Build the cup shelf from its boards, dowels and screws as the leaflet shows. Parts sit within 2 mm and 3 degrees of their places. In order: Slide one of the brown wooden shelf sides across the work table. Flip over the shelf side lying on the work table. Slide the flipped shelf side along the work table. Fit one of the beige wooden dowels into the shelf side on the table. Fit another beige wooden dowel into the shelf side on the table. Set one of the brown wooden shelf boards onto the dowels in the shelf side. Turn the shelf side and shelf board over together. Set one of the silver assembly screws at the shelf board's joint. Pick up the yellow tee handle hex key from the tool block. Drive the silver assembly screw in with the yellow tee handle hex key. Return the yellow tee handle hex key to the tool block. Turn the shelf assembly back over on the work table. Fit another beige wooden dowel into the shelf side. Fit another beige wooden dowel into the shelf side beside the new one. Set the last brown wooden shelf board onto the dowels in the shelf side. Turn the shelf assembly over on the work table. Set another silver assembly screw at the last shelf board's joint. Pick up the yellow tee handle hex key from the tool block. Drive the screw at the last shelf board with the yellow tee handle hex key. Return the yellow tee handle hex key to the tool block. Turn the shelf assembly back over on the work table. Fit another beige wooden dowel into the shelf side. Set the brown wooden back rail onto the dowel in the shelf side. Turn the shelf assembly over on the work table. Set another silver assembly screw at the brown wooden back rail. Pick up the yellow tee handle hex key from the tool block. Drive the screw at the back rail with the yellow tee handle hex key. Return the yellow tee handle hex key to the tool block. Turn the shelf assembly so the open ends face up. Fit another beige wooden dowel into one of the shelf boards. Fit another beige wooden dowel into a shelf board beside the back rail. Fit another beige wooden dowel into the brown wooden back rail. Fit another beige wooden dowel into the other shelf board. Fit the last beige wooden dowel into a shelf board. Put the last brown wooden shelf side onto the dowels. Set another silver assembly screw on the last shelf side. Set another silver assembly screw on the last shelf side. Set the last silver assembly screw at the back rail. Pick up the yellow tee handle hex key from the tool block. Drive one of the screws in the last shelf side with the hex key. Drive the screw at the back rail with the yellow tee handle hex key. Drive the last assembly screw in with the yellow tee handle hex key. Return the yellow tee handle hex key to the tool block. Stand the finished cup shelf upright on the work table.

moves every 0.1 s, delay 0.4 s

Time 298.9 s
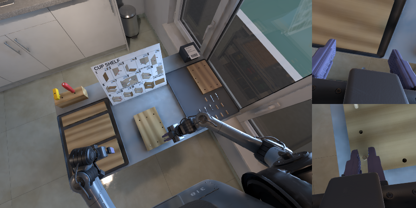C571 R518718270445580478459497591016e617638248 L435691246500600500591500540094e483647172

R500500500500500500484
hold
hold
hold
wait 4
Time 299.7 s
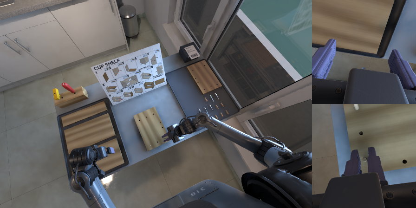C571 R518718269445580478459497591016e616639248 L435691246500600500591500540094e483647172

R500502500
R500505500
R500507500
R500508500
hold
